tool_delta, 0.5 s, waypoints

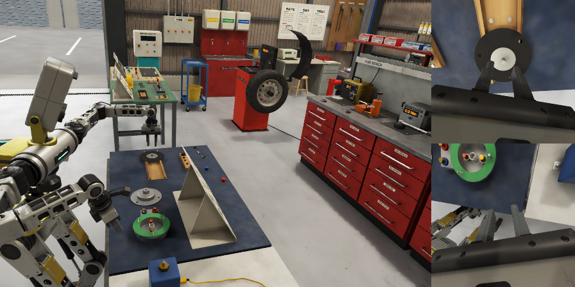R -296 709 845, 21 93 30, 61 12 -78, 29. L -332 781 1675, 0 100 0, -100 0 0, 33. Base. Camera 886, 3 41 91, 100 -6 0

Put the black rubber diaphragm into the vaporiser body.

R500500500500499501500 L486503532500500496500 B500500500
